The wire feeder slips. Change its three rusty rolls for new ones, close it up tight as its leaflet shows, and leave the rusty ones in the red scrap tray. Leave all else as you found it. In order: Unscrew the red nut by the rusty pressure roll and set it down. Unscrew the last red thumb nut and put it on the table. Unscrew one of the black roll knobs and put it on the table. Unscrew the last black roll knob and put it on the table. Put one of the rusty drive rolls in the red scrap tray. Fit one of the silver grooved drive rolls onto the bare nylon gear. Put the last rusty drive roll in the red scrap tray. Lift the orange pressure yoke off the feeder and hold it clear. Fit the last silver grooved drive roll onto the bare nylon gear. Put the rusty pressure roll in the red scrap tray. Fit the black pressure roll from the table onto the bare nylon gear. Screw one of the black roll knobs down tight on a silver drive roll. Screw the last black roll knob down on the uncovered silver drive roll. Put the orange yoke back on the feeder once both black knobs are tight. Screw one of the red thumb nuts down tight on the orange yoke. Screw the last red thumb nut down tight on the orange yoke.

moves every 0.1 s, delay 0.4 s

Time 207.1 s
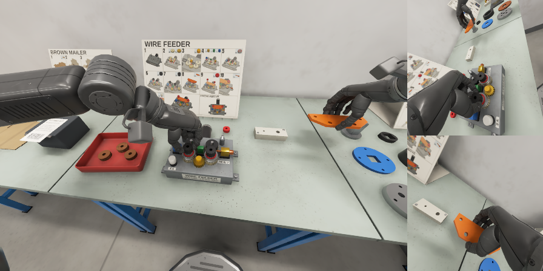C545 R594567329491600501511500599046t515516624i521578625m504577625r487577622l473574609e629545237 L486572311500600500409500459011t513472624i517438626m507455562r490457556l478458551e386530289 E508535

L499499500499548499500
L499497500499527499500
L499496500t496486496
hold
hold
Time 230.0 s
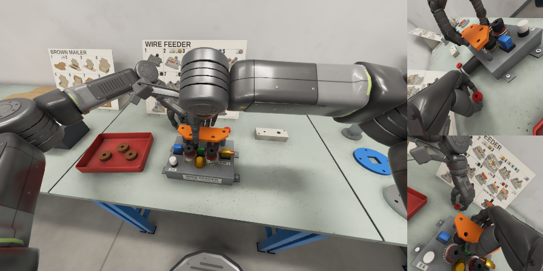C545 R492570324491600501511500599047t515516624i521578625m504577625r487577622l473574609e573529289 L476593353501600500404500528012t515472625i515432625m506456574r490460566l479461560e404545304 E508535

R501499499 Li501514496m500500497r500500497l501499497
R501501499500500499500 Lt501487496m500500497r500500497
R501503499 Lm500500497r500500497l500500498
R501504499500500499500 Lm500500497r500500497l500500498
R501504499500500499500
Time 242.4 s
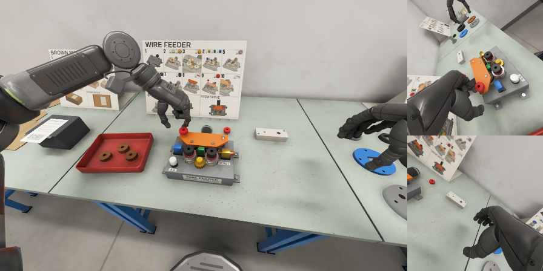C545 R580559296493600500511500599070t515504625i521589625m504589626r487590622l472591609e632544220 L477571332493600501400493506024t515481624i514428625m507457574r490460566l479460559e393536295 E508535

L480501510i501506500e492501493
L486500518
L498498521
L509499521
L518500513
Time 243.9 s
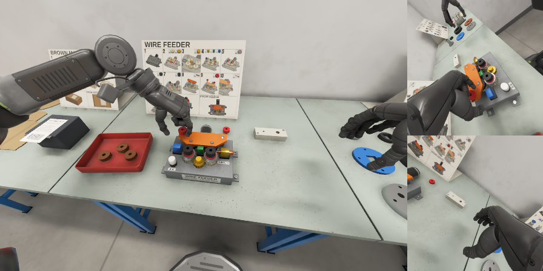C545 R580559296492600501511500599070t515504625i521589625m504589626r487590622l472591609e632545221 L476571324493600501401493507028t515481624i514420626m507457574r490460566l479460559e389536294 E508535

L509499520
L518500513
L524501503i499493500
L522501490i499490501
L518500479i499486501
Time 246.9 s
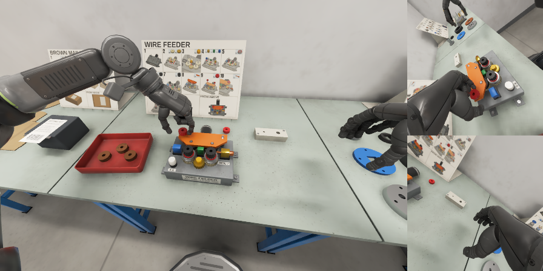C545 R580559296492600501511500599070t515504625i521589625m504589626r487590622l472591609e632544220 L477572326492600501401492507028t515481624i515420626m507457574r490460566l479460559e391536295 E508535

L498499520
L509499521
L518501514i499497500
L523501503i499493500
L522500489i499490501
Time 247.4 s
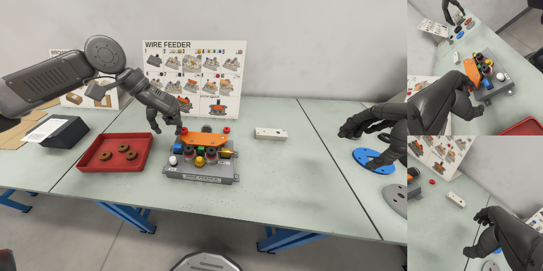C545 R580559296493600501511500599070t515504625i521589625m504589626r487590622l472591609e632545221 L470572329493600500401493507024t515481624i516427626m507457574r490460566l479460559e386538291 E508535

L517500478i499486502
L507499470i499486501
L494499471i501495500e487498489
L482498484i501501500
L478500497i501504500
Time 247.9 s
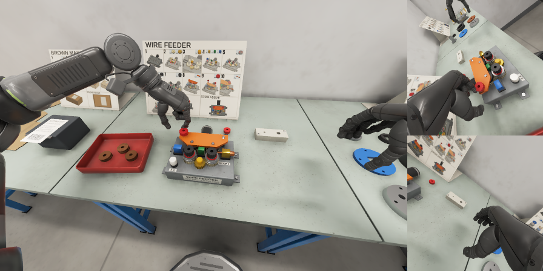C545 R581560296493600500511500599070t515504625i521589625m504589626r487590622l472591609e632544220 L477572332493600501400493506023t515481624i514430625m507457574r490460566l479460559e393537295 E508535

L480500510i501505500
L487500518i500504500
L498499520
L509499520
L518500513
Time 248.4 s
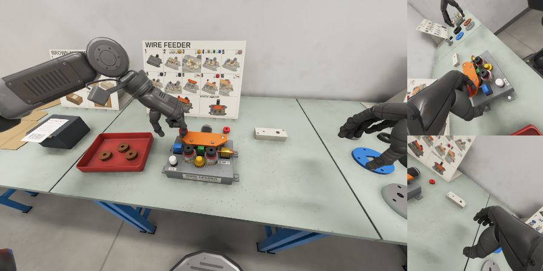C545 R580559296493600501511500599070t515504625i521589625m504589626r487590622l472591609e632544221 L472572325493600501401493507027t515481624i515423625m507457574r490460566l479460559e387537292 E508535

L524500504i498493501
L526500490i498489501e512493508
L525500479i499485502
L518500478i499486501
hold
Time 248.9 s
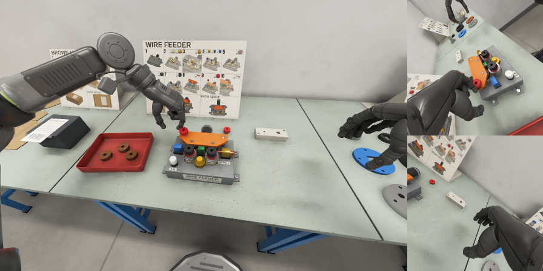C545 R581559296493600501511500599070t515504625i521589625m504589626r487590622l472591609e633544221 L474572333493600500400493507020t515481624i516435624m507457574r490460566l479460559e391538295 E508535

Li501502500
Li501505500
hold
hold
L490498490
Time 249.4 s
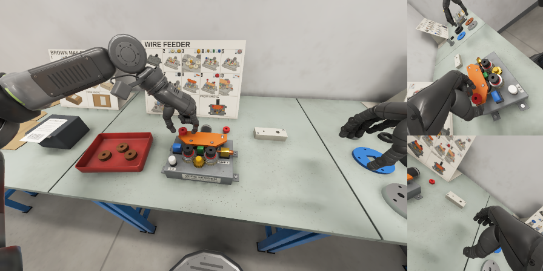C545 R580559296492600501511500599070t515504625i521589625m504589626r487590622l472591609e632544221 L481572328492600501401492507028t515481624i514420626m507457574r490460566l479460559e393535297 E508535

L481499483
L475499487
L475499496
L480500509
L487500517
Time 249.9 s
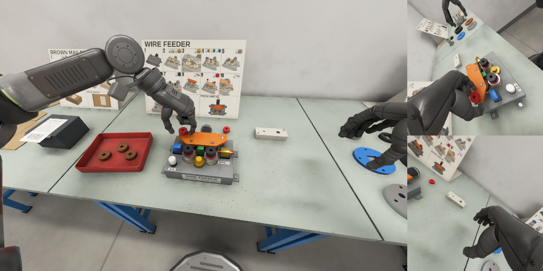C545 R580559296492600501511500599070t515504625i521589625m504589626r487590622l472591609e632544220 L479572326492600500401492507025t515481624i515425626m507457574r490460566l479460559e392535296 E508535

L498499521e508498507
L509499521e515495512
L520500517
L527501508i498493500
L527500491i498490501
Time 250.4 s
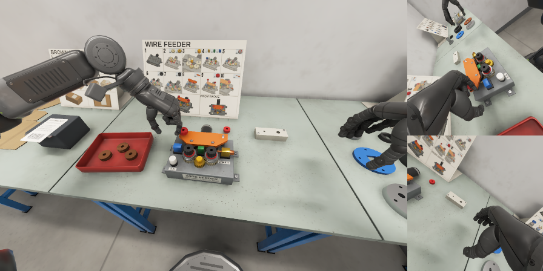C545 R580559296493600501511500599070t515504625i521589625m504589626r487590622l472591609e632544221 L470572328493600500401493507024t515481624i516428625m507457574r490460566l479460559e386538291 E508535

L521499478500500499500t500499501i499495501
L510499481501500496500t500498500i501504500
L502501493500497493500t501491499i502513498m500500498r500500498l500500499
L499502501500480494500t500496500i501503500m499500500r499500500l500501500e485500488
L499501501500462497500t501490498i501508498m500500499r500500499l500500499
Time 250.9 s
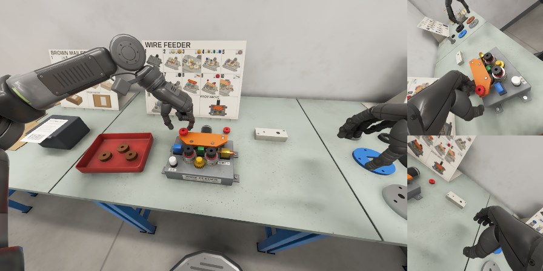C545 R580559296493600501511500599070t515504625i521589625m504589626r487590622l472591609e632544220 L479572331493600500401493507026t515481624i514424625m507457574r490460566l479460559e394537297 E508535

L499499499501453499500t499503501i499495501m500500501r500500501l501500501
L500498498501452500500e494479488
L500498499500452500500t499506501i499494501r500500501
L500499499500451499500t500502500i500498500
L500499500500450499500
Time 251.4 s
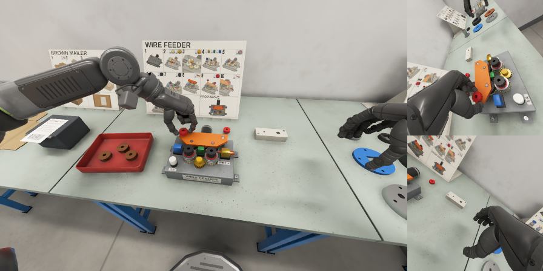C545 R580559296493600501511500599070t515504625i521589625m504589626r487590622l472591609e632544220 L481573329499600500404499473013t516473624i516434624m506457573r490460565l478461559e389536293 E508535

L500499499500449500500e528474512
L500498499500448500500
L500499499500447501500e546470516
L500499500500447501500
L500499499500448501500
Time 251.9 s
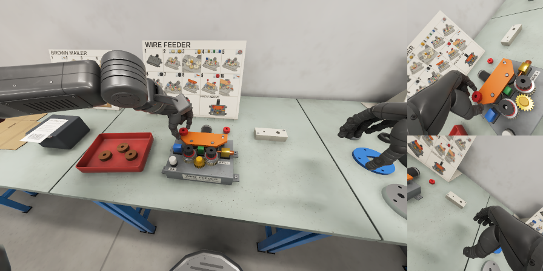C545 R580559296493600501511500599070t515504625i521589625m504589626r487590622l472591609e632544221 L481573329500600500456500410021t515478624i515428625m507457574r490460566l479461560e391526291 E508535

L499499498500449501500e549482511
L499500498499448501500t500498500e552471501
L499499498499448501500t500495500i500504500e554465492
L499498499500448500500t500495500e548475493
L499498499500462500500t500495500i500504500
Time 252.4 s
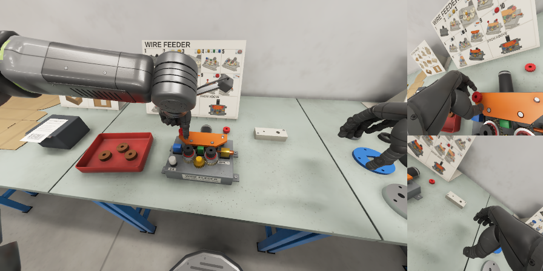C545 R580559296493600501511500599070t515504625i521589625m504589626r487590622l472591609e632544221 L481573329501600500543500410021t515478624i515428625m507457574r490460566l479461560e411514298 E508535

L499498500500482500500t500496500i500504500
Lt500496500i499500500
Lt500496500i500499500
Lt501494498i501506498
Lt501487496i502515496m500500497r500500497l500500497
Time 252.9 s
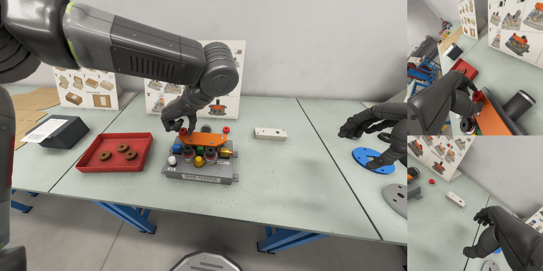C545 R580559296492600501511500599070t515504625i521589625m504589626r487590622l472591609e632544221 L481573329500600500594500466014t515473624i515431625m507457574r490460566l479461560e433502297 E508535

L499500499i502513497
L499499499500507500500i501513497m500500497r500500497
L499499499500527500500m500500497r500500497l501500498
L499499499500547499500t500488497m500500497r500500497l501499498e468498492
L499499499500557499500i502514496m500500497l501499498
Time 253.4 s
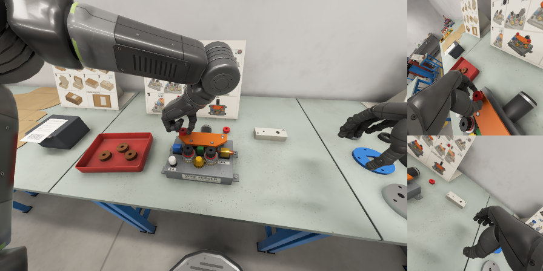C545 R580559296493600501511500599070t515504625i521589625m504589626r487590622l472591609e632544221 L481573329500600500595500467010t516470624i515433625m507457572r490460564l479461558e434502297 E508535

L499499499500559500500t501487496m500500497r500500497l500500498e450507489
L499499499500558500500t502484495i503516495m500500497l500500498
L499499499500558500500t502483494i503517495m500500497r500499497l500500498e443521487
L500500499500558499500t501483494m500500497l500499498
L500499499500556499500i503518495m500499498e451530487
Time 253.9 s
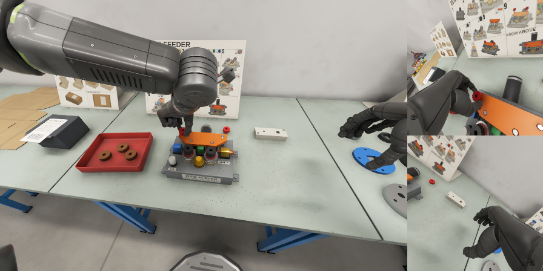C545 R580559296492600501511500599070t515504625i521589625m504589626r487590622l472591609e632544221 L481573329500600499556500417010t515470624i515433625m507457568r490460560l479460555e423502295 E508535

L499499500501546499500t499481494i503519494r499499499l500499499
L499499500501533499500t498480493i503520493m500499499l500499499
L500499500500522499500r500499499
L500499500500514500500t496480493r500499499
L500499500500511500500
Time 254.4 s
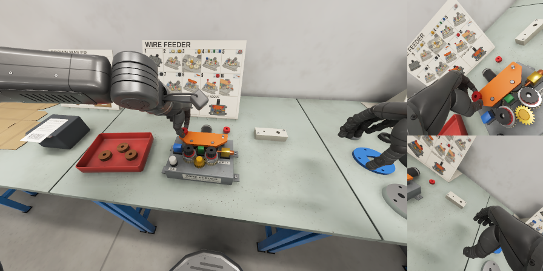C545 R580559296492600501511500599070t515504625i521589625m504589626r487590622l472591609e632545221 L482573329499600499462499407009t518469624i515434625m507456564r490459557l479459552e397514289 E508535

L500499499500510500500
L500499499500499500500t494480493r500499500
hold
hold
hold
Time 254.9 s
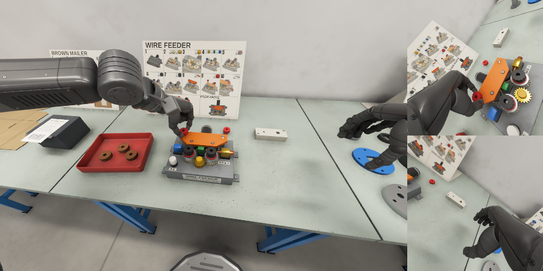C545 R581559296493600501511500599070t515504625i521589625m504589626r487590622l472591609e632545221 L481573329500600500434500425009t520469624i515435625m507455563r490458556l478458551e390521288 E508535

Lt494480492i504520493
L499499500500501500500
L499499500500510500500t493480492
L500499499500522500500
L500499499500529500500
L499499500500531500500t492481493
L499499500500532500500e499513505
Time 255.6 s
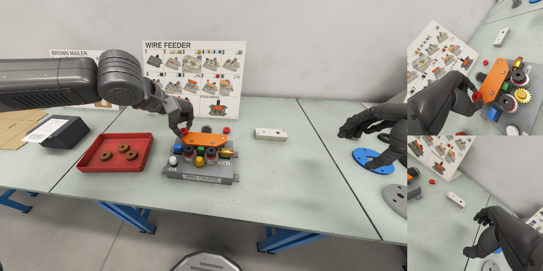C545 R580559296493600501511500599070t515504625i521589625m504589626r487590622l472591609e632544221 L481573329500600500436500423009t519469624i515435625m507455563r490457556l478458551e390521288 E508535

L498499502500532500500
L498499503500531500500
L497499504500531499500
L498499504500531499500t490483493i502516494
L498498505500532500500e515508515
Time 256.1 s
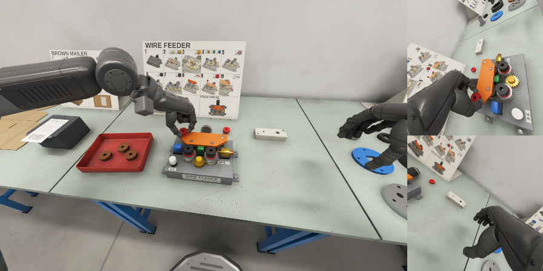C545 R580559296492600501511500599070t515504625i521589625m504589626r487590622l472591609e632545221 L482573328499600500409499459006t519468623i517438624m507455563r490457556l478458551e387527290 E508535

L499498506500531500500t488486494i501513495e520505517
L499498506501531500500t497486495e520505516
L499498506501521500500t496484495i502515495e515505512
L500498506500510500500e509500506
Li502516494e504498502
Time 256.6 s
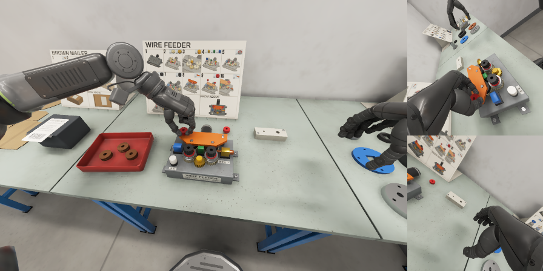C545 R580559296493600501511500599070t515504625i521589625m504589626r487590622l472591609e632544221 L482573328500600500401500512001t521464622i517441623m507455563r490457556l478458551e392534296 E508535

Lt492488495i501517493
hold
L499500501500500500500
hold
L500499502
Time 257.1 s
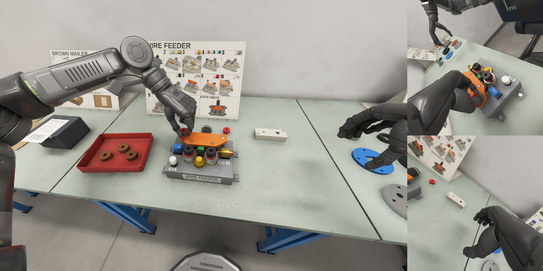C545 R580559297493600501511500599070t515504625i521589625m504589626r487590622l472591609e632545221 L482573328500600500409500542000t526458621i518441624m507455563r490457556l478458551e398535300 E508535

L500499502
L500499503t494489496
L500499505t493497499i502509497m500500502r500501502l500501501
L499499506501499501500t490510502i500496500m500501504r500501504l501501503
Lt489519503i499488502m499501510r500502505l501502507
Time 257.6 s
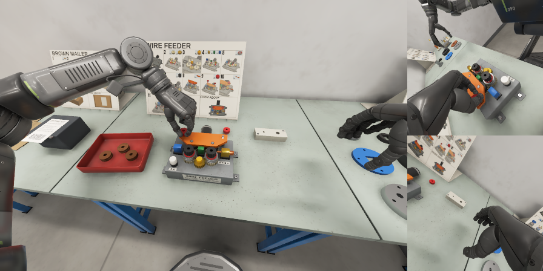C545 R581559296493600501511500599070t515504625i521589625m504589626r487590622l472591609e632545221 L482573327501600499410501543000t526458621i516442624m507455563r490457556l478458551e397535300 E508535

L499499505t488520503i498487502m499501506r500501504l500501504
Lt486523503i499490501
Lt484523502i500497500m500500502r500500502l500500502
Lt482520501r500500502
Lt496503500m500500502
Lt503495500m500500502r500500502l500500501
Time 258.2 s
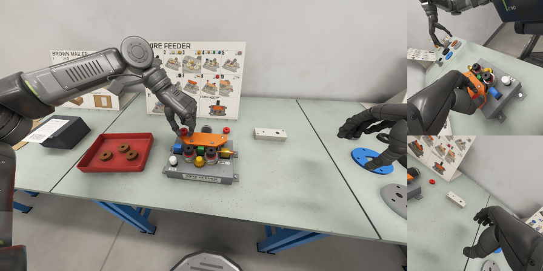C545 R580559297493600501511500599070t515504625i521589625m504589626r487590622l472591609e632545221 L482573328500600500409500542004t527463622i515432625m506457571r490459561l479460557e398535300 E508535

Lt505492500
Lr500500502
Lr500501501l501501501
Lr500501501
Lt501499500
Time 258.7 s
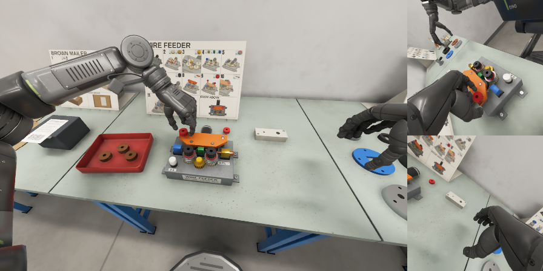C545 R580559296493600501511500599070t515504625i521589625m504589626r487590622l472591609e632544220 L481573329500600500409500542026t511484624i515428625m506457573r490459564l478460558e398535299 E508535

hold
L501493500500496500500
L503483501500490500500t500501500i500499500
L510479505500484500500t500502500
L518483510500481500500
L527490515500479500500e515485505
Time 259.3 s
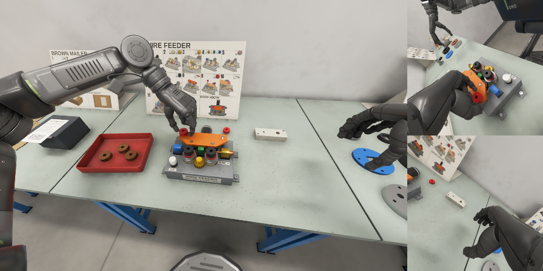C545 R580559296493600501511500599070t515504625i521589625m504589626r487590622l472591609e632545221 L481573329500600500409500542020t515478624i515428625m506457574r490460566l479461560e398535300 E508535

L532495519501479499500e520485507
L534500520501479499500e524487509
L535504520500479500500e526488509
L534507519500479500500
L532510518501479499500
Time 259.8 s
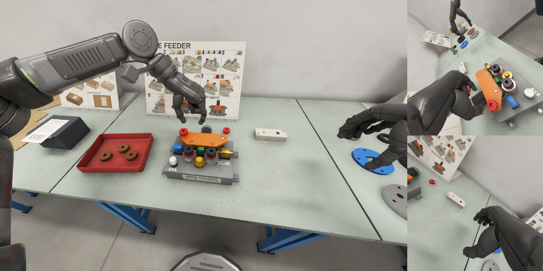C545 R580560296493600501511500599070t515504625i521589625m504589626r487590622l472591609e632545221 L490566334499600500401499513023t515480624i515427625m506457574r490460566l479461560e401530300 E508535

L530515517501479499500
L529519517501479500500
L527523517501479500500
L525526515501479500500e531491504
L517527510501482499500e524492502
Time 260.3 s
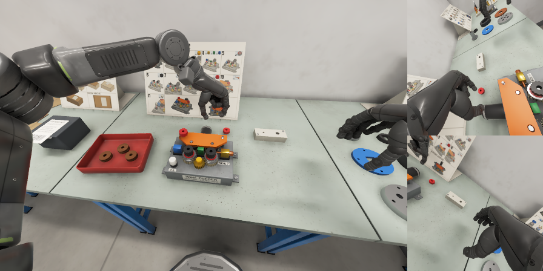C545 R580560296493600501511500599070t515504625i521589625m504589626r487590622l472591609e632545221 L508570344500600499403500477023t515480624i515427625m506457574r490460566l479461560e414524304 E508535

L507526504501487499500e515495501
L500520500501492500500
hold
L499502499500499500500
hold
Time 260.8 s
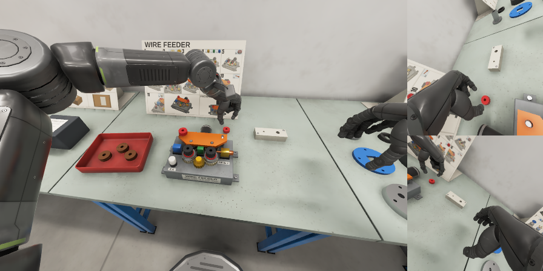C545 R580559296492600501511500599070t515504625i521589625m504589626r487590622l472591609e632544220 L520582350500600499416500446023t515480624i515427625m506457574r490460566l479461560e428520306 E508535

hold
hold
L499506498
L499514498t500498500i499503500
L499518498t500495500i499505500
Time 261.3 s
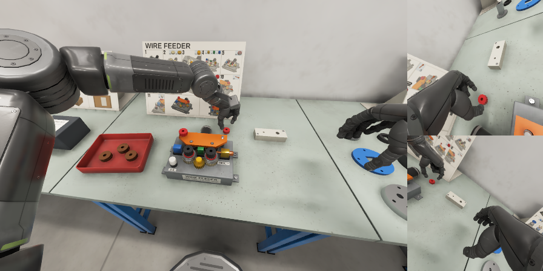C545 R580560296492600501511500599070t515504625i521589625m504589626r487590622l472591609e632545221 L520586351500600500419500441023t515480624i515427625m506457574r490460566l479461560e430520306 E508535

L499515499i500505500
L499509499t500496500i500506500
Lt500497500i500506500
Lt500497500i500506500
Lt500497500i501506500
Lt500499500i500503499
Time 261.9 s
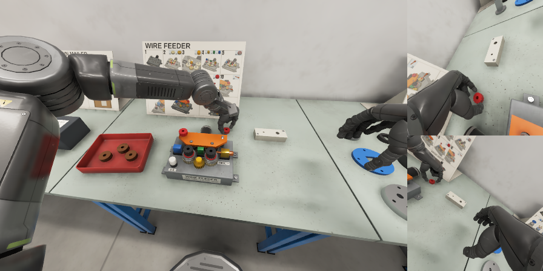C545 R580560296492600501511500599070t515504625i521589625m504589626r487590622l472591609e632545221 L520593350500600500419500441017t515476624i515431626m506457574r490460566l479461560e430522307 E508535

Lt500494499i501507498m500499499r500500499l500500499
Lt501489497i502512496m500500497r500500497l500500497
Lt501485496i502514495l501500497
Lm500500497r500500497
L499492499500502500500t501485496i502514495m500500497r500500497l501499497
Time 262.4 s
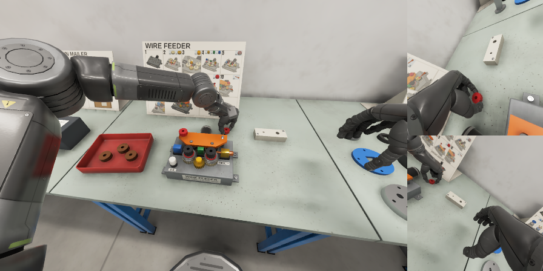C545 R580560296492600501511500599070t515504625i521589625m504589626r487590622l472591609e632545221 L520594350500600500419500442012t515474624i515437626m506457574r490460566l479461560e430523308 E508535

L499481499500506500500i502514496m500500497
L498468497500511500500m500500497r500500497e492499498
L497458494500515500500m500500497r500500497l500500498e491497497
L496452486500518500500e490495496
L493453477500519499500m500500497r499499497l500500498e486495495
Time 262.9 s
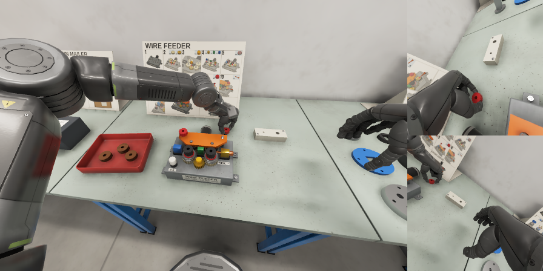C545 R580560296492600501511500599070t515504625i521589625m504589626r487590622l472591609e632545221 L520593350500600500418500442011t515473624i515438625m506456570r490460562l480461556e430523308 E508535

L490461468500519499500e483495494
L487473460500519500500e479497493
L486485456500519500500t502486496m500499498r500499499l500499499e480500494
L487494454500518500500
L490504464499514500500
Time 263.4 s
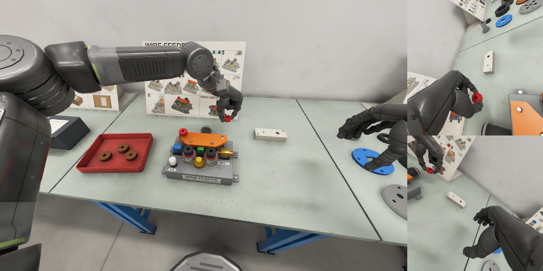C545 R580560296492600501511500599070t515504625i521589625m504589626r487590622l472591609e632545220 L519573345500600500406500465011t515473624i515438626m506456566r491460558l479460553e424521306 E508535

L494512480499509500500r500498499l500499499
L497513494
L499507499
hold
hold
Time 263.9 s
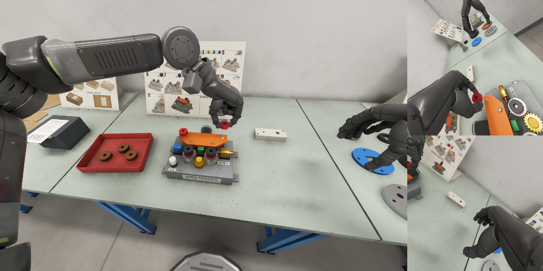C545 R580560296492600501511500599070t515504625i521589625m504589626r487590622l472591609e632545221 L513566326500600501400500495011t516473624i515438626m507455563r490459557l479459551e414521303 E508535

hold
hold
hold
L499500499
L498502498
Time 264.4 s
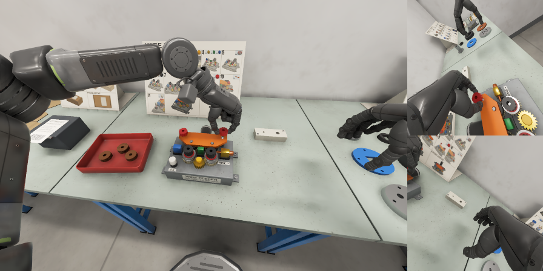C545 R580560296492600501511500599070t515504625i521589625m504589626r487590622l472591609e632545221 L512570324500600500400500498011t516473624i515438626m507455563r490457556l478458551e413523304 E508535

L498503498
L498503498
L499503498
L499503499
L499502499
L499501499
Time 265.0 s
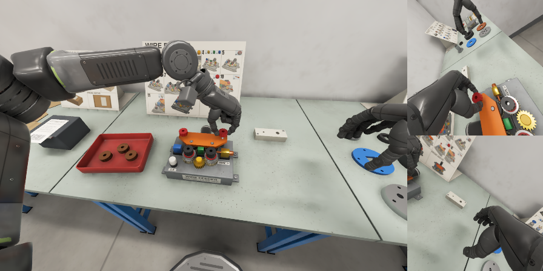C545 R580560296492600501511500599070t515504625i521589625m504589626r487590622l472591609e632545221 L512571324500600500400500498011t516473624i515438626m507455563r490457556l478458551e413524304 E508535

hold
hold
L499500499500486500500e498485493
L499500499500472500500
L498499498500464500500
L499499499500468500500
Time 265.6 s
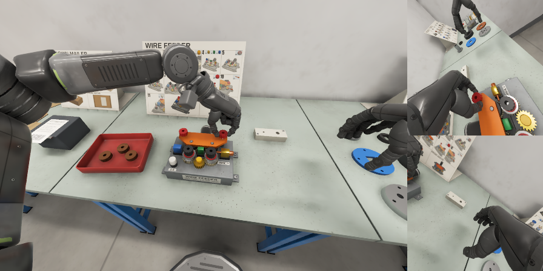C545 R580560296492600501511500599070t515504625i521589625m504589626r487590622l472591609e632545221 L512572324500600500400500498011t515472624i515438626m507455563r490457556l478458551e413524304 E508535

L499499500500494500500t507486497e500502501
L499500500501524500500e493544519
L498500500500543500500t512485497e499571529
L498500500500551500500e513570527
L498500499500555500500t505485496
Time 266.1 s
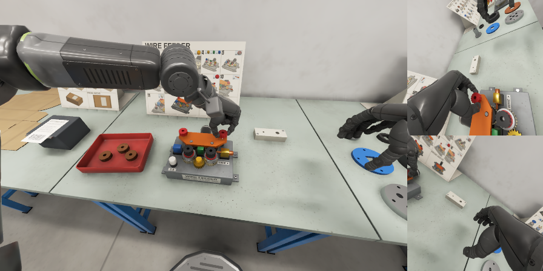C545 R580560296492600501511500599070t515504625i521589625m504589626r487590622l472591609e632545221 L512572324500600500410500457011t509473623i516438626m507455563r490457556l478458551e413513299 E508535

L499500498500557500500t500486496
L499499497500549500500
L499497498499529500500t497487496
L499496498
L499496498500502500500
